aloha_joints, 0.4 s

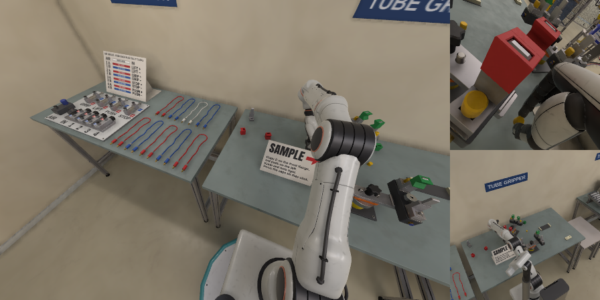R joints -6 45 62 -69 128 97, 661 -39 50, 1 0 -100, -72 -70 0, 3, tips 22 48 176, 23 81 178, 9 64 90, -15 60 80, -31 59 73. Torso joints 400. Base. Camera 15 186 643, 61 25 -76, 38 -93 0
[-0.102, 0.783, 1.079, -1.196, 2.240, 1.690, 0.03, 0.022, 0.048, 0.176, 0.023, 0.081, 0.178, 0.009, 0.064, 0.090, -0.015, 0.060, 0.080, -0.031, 0.059, 0.073, 0.400, 0.000, 0.000, 0.000]

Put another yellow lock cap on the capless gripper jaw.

[-0.044, 0.534, 1.309, -1.228, 2.148, 1.566, 0.00, 0.024, 0.062, 0.172, 0.025, 0.070, 0.174, 0.009, 0.064, 0.090, -0.015, 0.060, 0.079, -0.030, 0.059, 0.073, 0.400, 0.000, 0.000, 0.000]
